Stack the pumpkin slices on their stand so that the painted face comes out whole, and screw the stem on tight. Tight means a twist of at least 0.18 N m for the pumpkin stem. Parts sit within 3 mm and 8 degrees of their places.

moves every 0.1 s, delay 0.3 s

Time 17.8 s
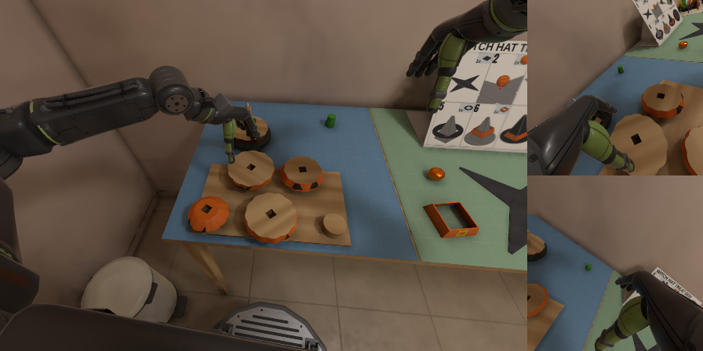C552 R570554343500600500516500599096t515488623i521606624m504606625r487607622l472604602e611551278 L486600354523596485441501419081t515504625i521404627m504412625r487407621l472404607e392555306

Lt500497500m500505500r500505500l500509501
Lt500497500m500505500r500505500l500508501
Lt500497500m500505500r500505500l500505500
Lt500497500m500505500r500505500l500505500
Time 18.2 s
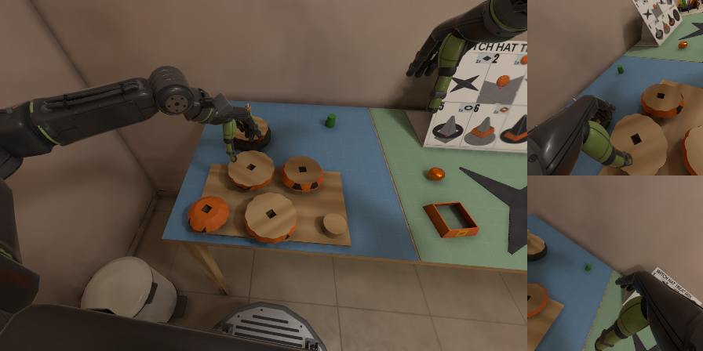C552 R570554343500600500516500599096t515488623i521606624m504606625r487607622l472604602e611551278 L486600354523596485441501419075t515499625i521398626m504419625r487414621l472415609e392555306

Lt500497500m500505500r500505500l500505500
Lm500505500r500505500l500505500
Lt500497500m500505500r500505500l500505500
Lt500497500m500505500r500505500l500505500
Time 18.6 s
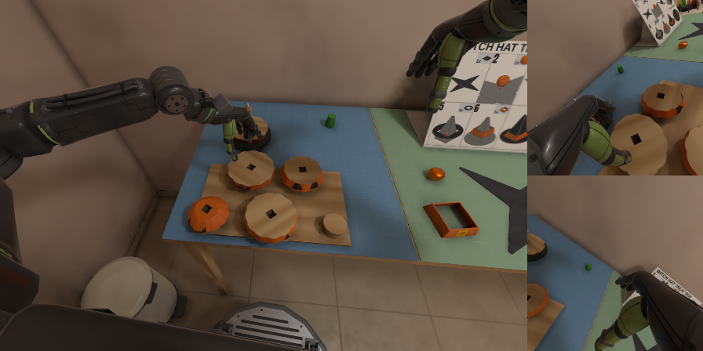C552 R570554343500600500516500599096t515488623i521606624m504606625r487607622l472604602e611551278 L486600354523596485441501419069t515496625i521398625m504425625r487420621l472420609e392555306

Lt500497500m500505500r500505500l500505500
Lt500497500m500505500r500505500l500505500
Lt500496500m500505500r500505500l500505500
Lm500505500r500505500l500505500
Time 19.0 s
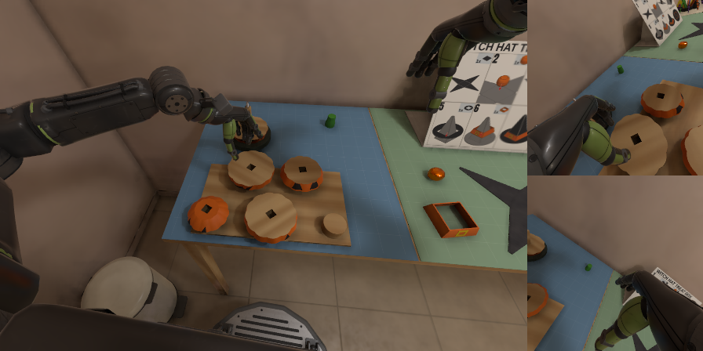C552 R570554343500600500516500599096t515488623i521606624m504606625r487607622l472604602e611551278 L486600354523596485441501419063t515493625i521398625m504431625r487426622l472426609e392555306

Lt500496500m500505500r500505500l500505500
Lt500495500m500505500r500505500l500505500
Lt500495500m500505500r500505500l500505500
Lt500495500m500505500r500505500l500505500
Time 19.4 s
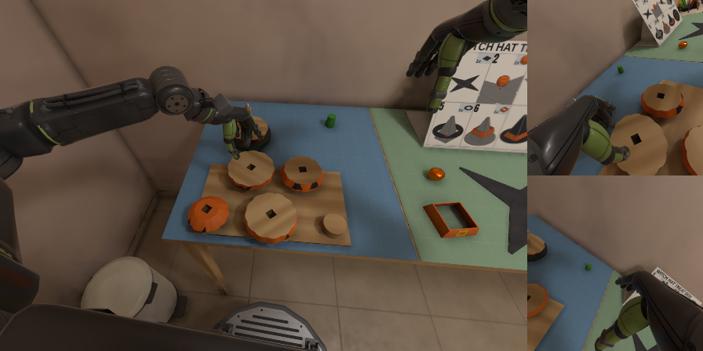C552 R570554343500600500516500599096t515488623i521606624m504606625r487607622l472604602e611551278 L486600354523596485441501419056t515489625i521398625m504437626r487432622l472433609e392555306

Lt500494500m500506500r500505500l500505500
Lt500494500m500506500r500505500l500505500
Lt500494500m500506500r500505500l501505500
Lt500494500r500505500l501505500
